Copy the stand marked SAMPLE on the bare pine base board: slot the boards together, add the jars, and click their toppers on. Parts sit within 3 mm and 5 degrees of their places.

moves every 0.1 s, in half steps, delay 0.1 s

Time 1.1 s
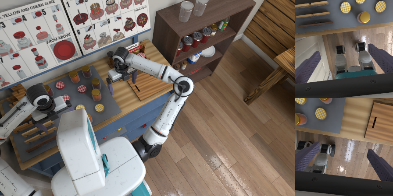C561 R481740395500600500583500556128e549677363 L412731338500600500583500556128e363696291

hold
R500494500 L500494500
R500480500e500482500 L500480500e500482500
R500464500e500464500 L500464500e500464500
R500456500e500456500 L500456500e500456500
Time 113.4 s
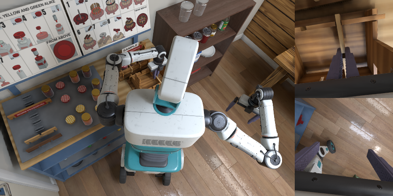C561 R652765370500600500585500447128e656727301 L533796455500600500584501554008e468716419

hold
hold
R500500500 L500500502500500500524
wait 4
L500500500
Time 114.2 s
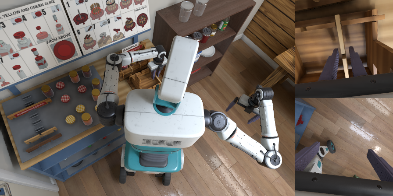C561 R652765370500600500585500447128e656727301 L533796455500600500584501554032e469716419

L500498500
L500472502
L500436502
L500416502
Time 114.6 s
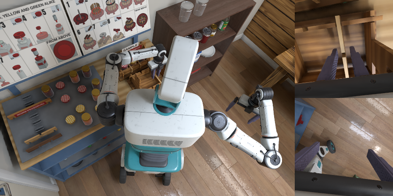C561 R652765370500600500585500447128e656727301 L533790456500600500584500554032e468713419

L500418498
L500444498
hold
hold
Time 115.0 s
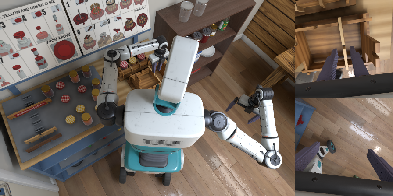C561 R652765370500600500585500447128e656727301 L532778455500600500584500554032e467707419

L500502500
hold
hold
L489484495500502500500e484484498
L473464487500504500500
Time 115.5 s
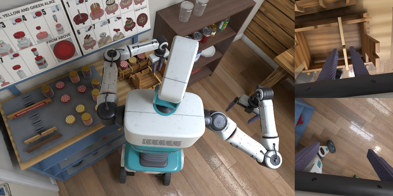C561 R652765370500600500585500447128e656727301 L532776455500600499585501553032e466706419

L456448480502504500500
L443442473500506498500
L429452469498512500500
L420468466498516500500
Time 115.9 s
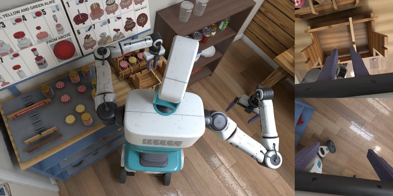C561 R652765370500600500585500447128e656727301 L520765450500600501588499548032e452701417

L412484463500518500500e409490469
L406492464500522500500
L405494466498522502500
L407494466498522502500
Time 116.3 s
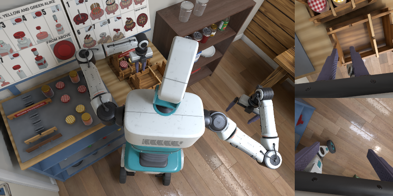C561 R652764370500600500585500447128e656728301 L500763442501600501594499534032e432700409

L407496466498522502500
L406500464498522502500
L410502461498522502500e429502437
L412502459498524502500
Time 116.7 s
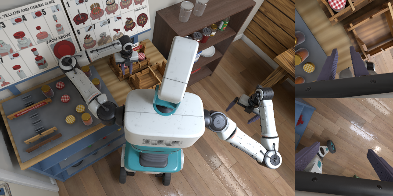C561 R652764370500600500585500447128e656727301 L479762434501600501598499518032e414701396

L412506461498526500500
L412514459498528500500
L410520459500528502500
L413522457500526502500
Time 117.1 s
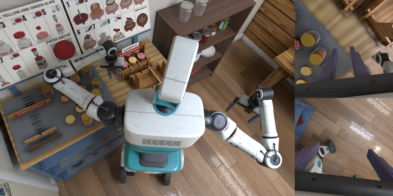C561 R652765370500600500585500447128e656727301 L460765426501600501600499497032e401704378

L415524457500526502500
L417526458500526502500
L417526456498528502500
L417526456498528502500
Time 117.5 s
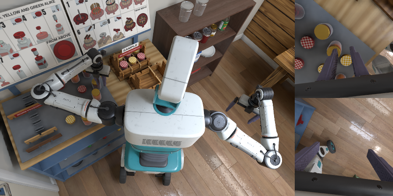C561 R652765370500600500585500447128e656727301 L441770416501600500597500477032e393707358

L417524454500526500500
L417522452500526500500
L416518449500526502500
Re500500500 L418514448500526502500e507506412
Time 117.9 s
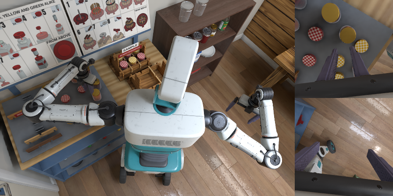C561 R652765370500600500585500447128e656727301 L423775406501600500591499458032e392707337

L422512442500524502500
L425512440500524500500
L425510436500524500500
L427508435500522502500
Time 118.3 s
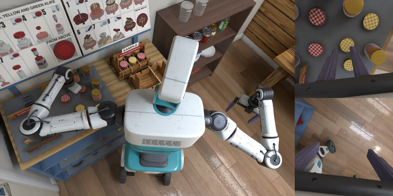C561 R652765370500600500585500447128e656727301 L406778393501600501581499442032e396707318

L432508431500522502500e529502431
L434510429498524502500
L434512427498524502500
L433512425500524500500e531500443
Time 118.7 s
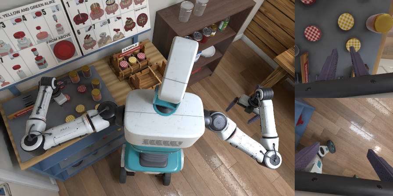C561 R652765370500600500585500447128e656728301 L391780377500600500570500429032e402707303

L432514427500524500500
L434518429500522502500
L436518430500516502500e524504467
L438520428500510502500
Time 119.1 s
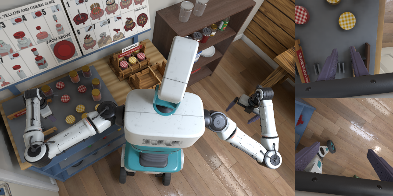C561 R652765370500600500585500447128e656728301 L376784361501600500558500419032e408707294

L438524428500508500500
L438526430500506500500
L451522442498504502500
L467516460498504502500
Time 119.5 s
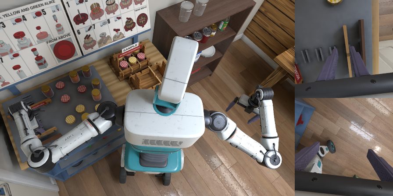C561 R652764370500600500585500447128e656728301 L364789347501600500554499416032e411708290

L484508480500502502500
L495502493
hold
hold
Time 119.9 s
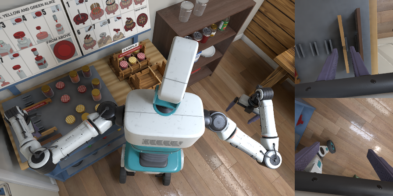C561 R652765370500600500585500447128e656728301 L362790344500600500553500415032e412708290

L502512502e502510498
L504526502
L504542500
L500550498500500502500
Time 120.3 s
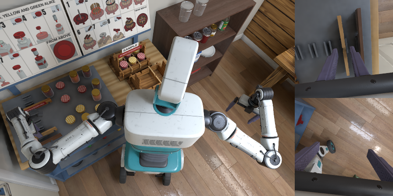C561 R652765370500600500585500447128e656728302 L362795344500600500553500416032e411711290

L500542500
L500528500
L500514500
hold
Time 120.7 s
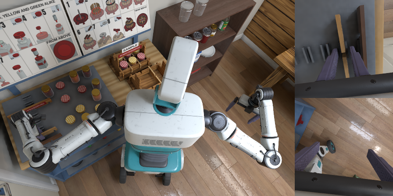C561 R652765370500600500585500447128e656728302 L362802344500600500553500415032e411712291

hold
L500500500500500500468
hold
hold
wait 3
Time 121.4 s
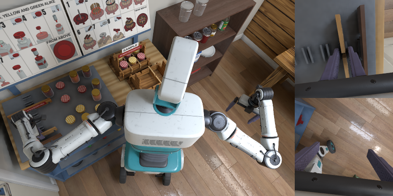C561 R652765370500600500585500447128e656728302 L362802344499600500553500415008e411712291

hold
hold
L500490500
L500480500
L500476500
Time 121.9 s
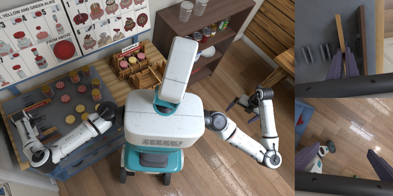C561 R652765370500600500585500447128e656728302 L362801344499600500553500415008e411712290

L500476502e502498498
L500468504
L497456508
L496436518500498500500
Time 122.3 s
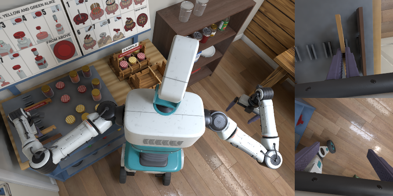C561 R652765370500600500585500447128e656727301 L362794344499600500553500415008e412710290

L498424530500496498500
L520438549498494498500e484488516
L542460566498490500500
L555474575500490500500
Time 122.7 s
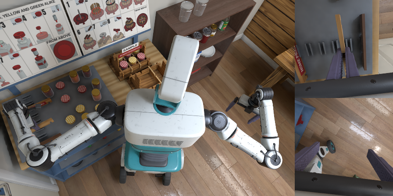C561 R652765370500600500585500447128e656727301 L365780353500600500557500418008e409706293

L563478576500492498500
L567482575500492498500
L570484569500488498500e480504528
L570484567502482498500
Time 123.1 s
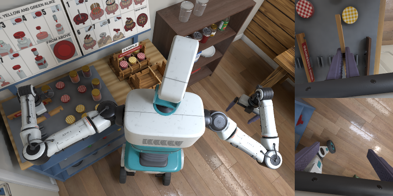C561 R652765370500600500585500447128e656727301 L379776369500600499563500422008e404705300

L568484567502476498500
L568486567500474498500
L568488569500476498500
L570488569500476500500
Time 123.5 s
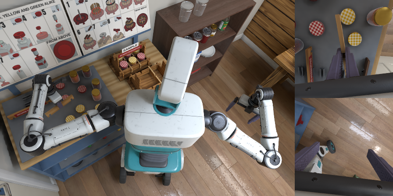C561 R652764370500600500585500447128e656728302 L394772384500600500575500434008e398705311

L570490567500474500500
L571490565500474500500
L571490563500474498500
L573488561502474498500
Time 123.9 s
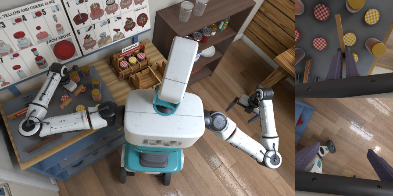C561 R652765370500600500585500447128e656728302 L410770398500600499586500450008e393705327

L575488560502474498500
L578484558500472500500
L580482554500470500500
L583482546500468498500e505500587
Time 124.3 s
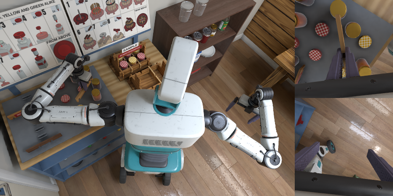C561 R652765370500600500585500447128e656728302 L426767411500600500595500469008e392707347

L586482539500466498500
Re499498496 L589482533500466498500e518494587
L591484531500466500500
L593480532502466500500
